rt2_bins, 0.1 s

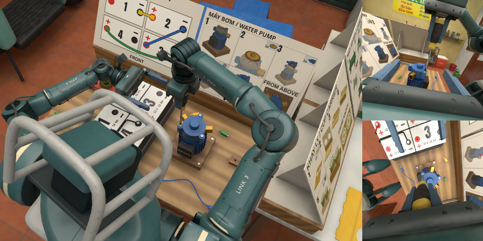R 439 19 316, 0 1 -100, 100 -5 0, 29. L 465 129 244, 0 -100 -1, -100 0 1, 110. Base. Camera -98 -231 1163, 48 22 -85, 47 -88 3

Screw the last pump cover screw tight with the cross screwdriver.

0 128 128 128 128 128 136 255 128 128 128 128 128 128 1 128 128 128
